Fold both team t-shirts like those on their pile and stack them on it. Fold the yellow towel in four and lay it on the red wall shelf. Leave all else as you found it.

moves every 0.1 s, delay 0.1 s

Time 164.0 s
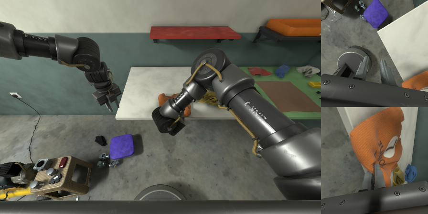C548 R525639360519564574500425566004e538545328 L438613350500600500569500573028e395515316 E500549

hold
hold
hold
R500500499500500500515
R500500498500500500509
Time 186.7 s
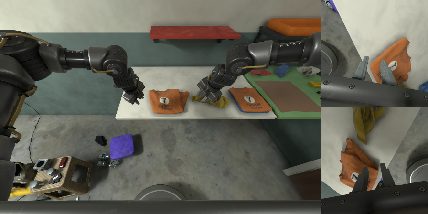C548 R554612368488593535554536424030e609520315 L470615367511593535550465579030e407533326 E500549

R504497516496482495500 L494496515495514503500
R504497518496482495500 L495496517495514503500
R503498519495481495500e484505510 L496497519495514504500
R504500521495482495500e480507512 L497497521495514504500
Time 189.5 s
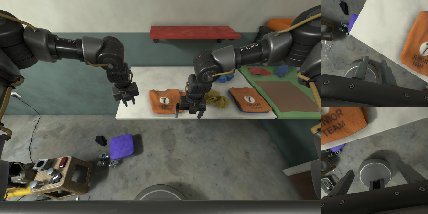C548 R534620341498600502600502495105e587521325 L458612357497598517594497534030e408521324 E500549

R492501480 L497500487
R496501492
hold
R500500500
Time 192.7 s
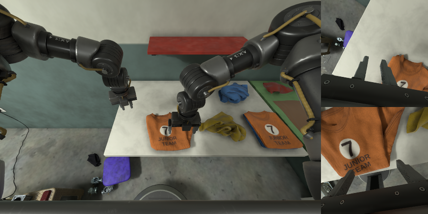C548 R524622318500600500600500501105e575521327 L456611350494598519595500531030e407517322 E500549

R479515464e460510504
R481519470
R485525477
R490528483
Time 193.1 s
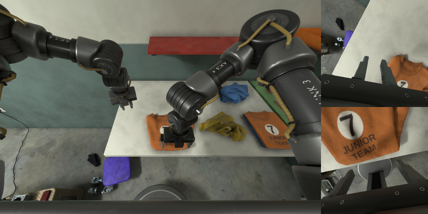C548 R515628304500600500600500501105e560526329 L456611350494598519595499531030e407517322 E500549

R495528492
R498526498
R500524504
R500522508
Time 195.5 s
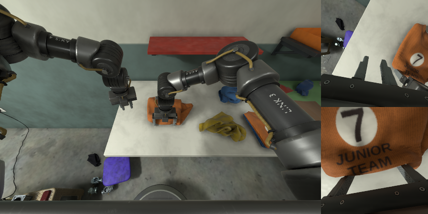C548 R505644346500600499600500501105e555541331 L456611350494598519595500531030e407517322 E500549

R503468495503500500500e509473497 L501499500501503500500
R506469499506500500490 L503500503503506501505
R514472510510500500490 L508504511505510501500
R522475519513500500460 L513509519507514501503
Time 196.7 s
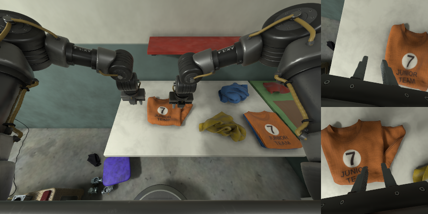C548 R523621360499596529600500501033e574522327 L466619365499594534600500501033e415524326 E500549

hold
hold
hold
hold
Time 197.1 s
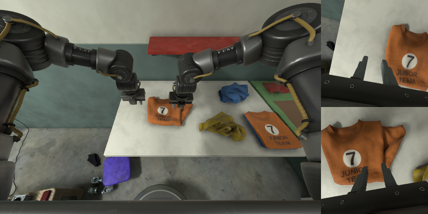C548 R523621360500596529600500501033e574522327 L466619365500594534600500501033e415524326 E500549

R501501504501496500500 L502501504500505500500
R502503508502491500500 L505502508501509500500
R504505514502486501500 L507504513502514499500
R505506517502483502500e516504499 L508504516502517499500
R505505519502481502500e518504498 L508505518502519499500
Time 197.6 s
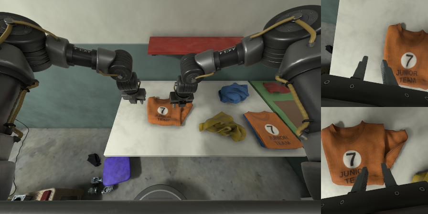C548 R524622363496595531599500511033e576523328 L468619368504594535600500491033e414526327 E500549

R504504518503480502500 L508505518502520499500
R503504517503480502500 L507506517502520499500e494507500
R503504517503481502500 L507506517502519499500e495505500
R502505518503481501500e515513500 L508507517502519498500
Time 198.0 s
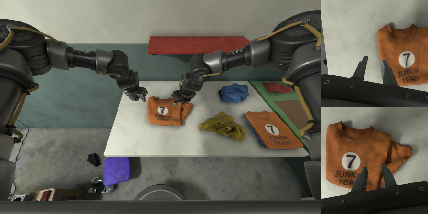C548 R526624370486594531593502536033e583525327 L471621374514593535594499465033e412528327 E500549

R502504518503481501500e516517500 L508507517502520498500
R502504518503481502500 L507507517502520499500
R503504518503481502500 L508505517503519499500
R503504518503480502500 L509505516503519499500
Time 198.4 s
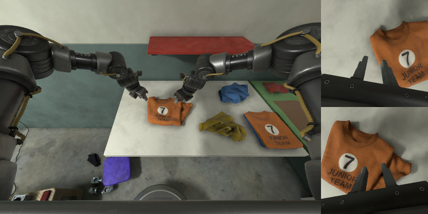C548 R527626377476593530581502559033e589531327 L473624381524592532581499442033e411532327 E500549

R503504517503480502500 L508506516502519499500
R503503518503480502500 L508507517502520499500
R503504518503481501503 L509506517502519498503
R504505518503481501500 L508506516502519499500
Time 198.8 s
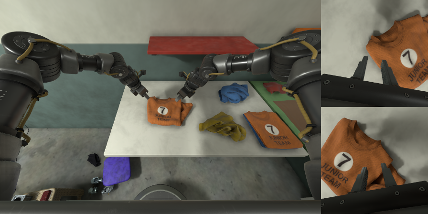C548 R528627384467591526562501579033e590534327 L477626388533590527563500423033e414536329 E500549

R504505517502481501500e497516503 L507505517502519499500
R504504516502481502497e495519504 L509505518502520499497e519517505
R504505515502482502500 L509506517502519499500
R503504514502485501500 L507506513502515499500
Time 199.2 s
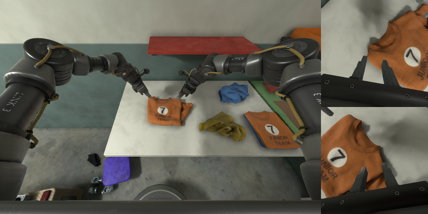C548 R529629391459589519540499592036e588540328 L480629395541589519541501409036e421541331 E500549

R502502511502489501500 L504503510502511499500
R501500505501494501500
hold
L501500500500500500500
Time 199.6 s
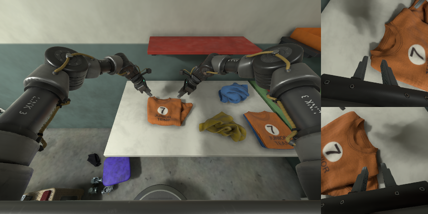C548 R530630395455588514524498597033e585543329 L482630398545588514526503403032e427545331 E500549

R500500500 L500500500
hold
hold
hold
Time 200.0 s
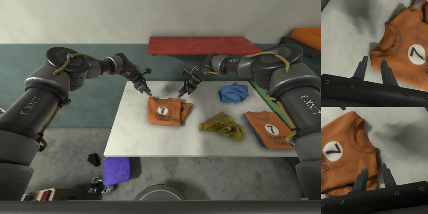C548 R530630395455588513524498597033e584543329 L482631399545588514525503403032e427545332 E500549

hold
R499512498 L501511498
R499524497 L502523497
R500534496 L501531495
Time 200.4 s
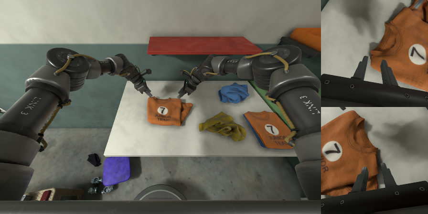C548 R530633395455588513524498597033e584543330 L482633398545588514526503403032e427546332 E500549

R501531498501500500493 L500528496500500500493
R501521497 L500519496
R500507497501500500487 L501508496500500500487
R500500496 L502500496
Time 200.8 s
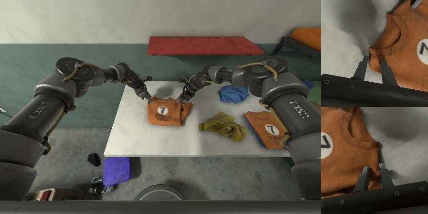C548 R530643393455588514524497597020e584551330 L482642397545588514525502403024e428553331 E500549

R500500496500500500493 L501500496500500500494
R499500495 L501500497
R498499495499500500496 L501500497500500500495
R498499495 L501499496
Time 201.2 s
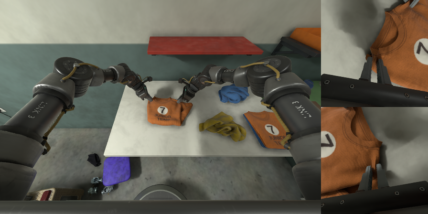C548 R530643392455588514524497597008e585551330 L483642395545588514525502403008e427553332 E500549

R498500496500500500495 L501500496500500500495
R499501497 L501500497
R500500497 L500501498
hold
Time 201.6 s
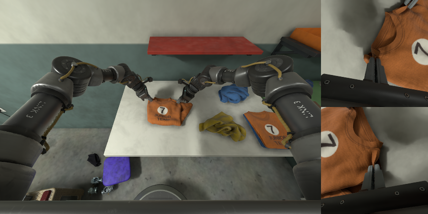C548 R529643390455588514524497597004e586550330 L483642394545588514525502403003e426552332 E500549

R500498500 L500499499501500500500
R500490501503500500500 L499490501504500500500
R500479503507500500500 L497479503506500500500
R502471504509500500500 L496471505508500500500
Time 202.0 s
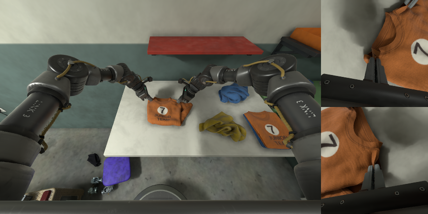C548 R530641390455588516524495597004e587549329 L483640394545588517526506403003e424551331 E500549

R503471503508500500500 L497471504508500500500
R503481501505500500500 L499481503506500500500
hold
R500500500
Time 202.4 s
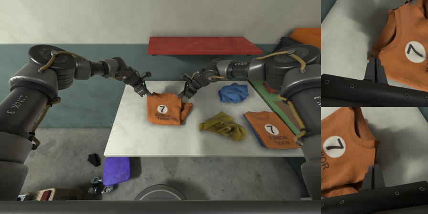C548 R530631392455586524524486596003e593542328 L482631396545586525526514404003e419543331 E500549

hold
hold
L500499499
R500502503502500500500 L500502502502500500500
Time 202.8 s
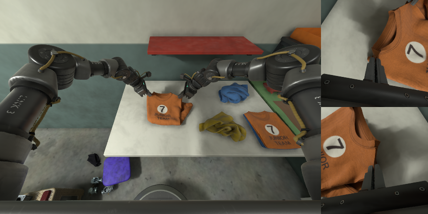C548 R530632391455586524524486596003e593542327 L482631396545586525526514404003e419543330 E500549

R500507510505500500500 L500508509505500501500
R500511519509500500500 L500512518509500501500
R499512527513500500500 L501511529513500500500
R499509535516500500500 L500509536515500500500
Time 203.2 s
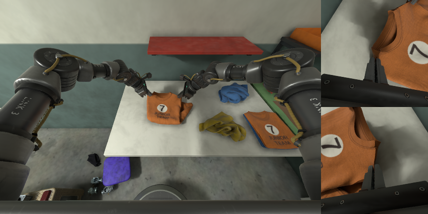C548 R530634396455584531524479595003e592545328 L482634400544584531525522406003e420546331 E500549

R498505539516500500500 L499506539515500500500
R498501537514500500500 L499503534513500500500
R499500528510500500500e491516502 L499501526510499500500
R500500517506500500500e496513500 L499499517507499500500
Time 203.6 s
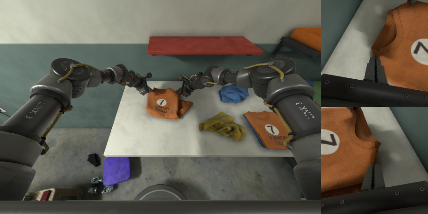C548 R529636410455577545524461589003e588552329 L482636414544577545525538411003e424553331 E500549

hold
hold
R500499500
hold
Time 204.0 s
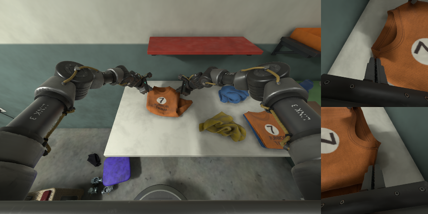C548 R529636413455575548524458588003e587555329 L482636417544575549526542413003e426556331 E500549

hold
hold
R500498499501500500500 L500498500501500500500
R499490497504500499500 L500490499503501500500
R500480495507499499500 L500480496506502501500e482489499
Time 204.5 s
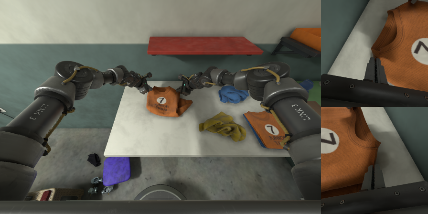C548 R530636413455575548524458588003e587555329 L482636417544575549526542413003e426556331 E500549

R501468490509497499500 L501467491509503502500e473480497
R503462485510496498500 L502460485511503502500
R502458480509496498500 L502456480510504502500
R501459477507496497500 L500460475507504503500
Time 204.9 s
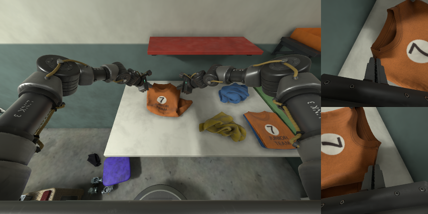C548 R530626410455570555520448583003e595547327 L482626414544570556522552417003e417549330 E500549

R500460474505496497500 L499463471505504503500
R500463471504496497500 L500465468504504503500
R500466469504496498500 L500468466503504503500
R500470468503496498500 L500471464503504503500
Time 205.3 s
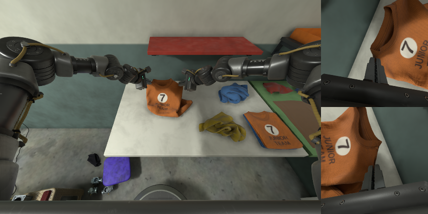C548 R530612401455567558515441580003e604535322 L482612405545567559517559421003e407536327 E500549

R500474466502496497500 L500474462501504503500
R500478464500496497500 L500477460499504503500e487471487
R500481462498496497500 L500479459498504503500e490471487
R501483460497496497500 L501481457497504503500e492473487
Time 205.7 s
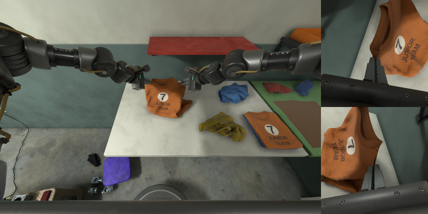C548 R530600387454567558508438578003e611527316 L482600389545567559509562422003e401525322 E500549

R500486459497496497500e507477487 L501485457497504503500e493477488
R499489459497496497500 L500488458497504503500e494479489
R499492466497497497500 L500493466497503502500
R499494475 L500495475
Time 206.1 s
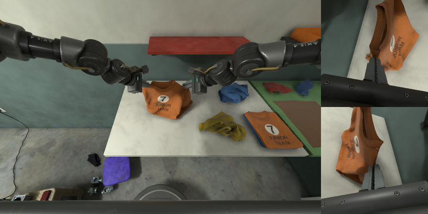C548 R530594371453570554502440580003e614518311 L482593372546571554503560420003e397515318 E500549

R500497487498499499500 L501499487498501501500
hold
L501501500
hold
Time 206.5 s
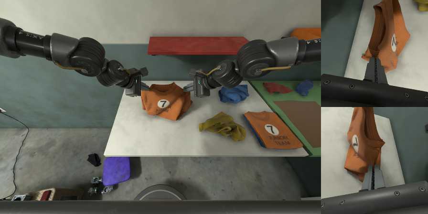C548 R530592364454572551499442581003e616515309 L483592366546572552501558418003e397513316 E500549

hold
hold
B496500500
B485500500
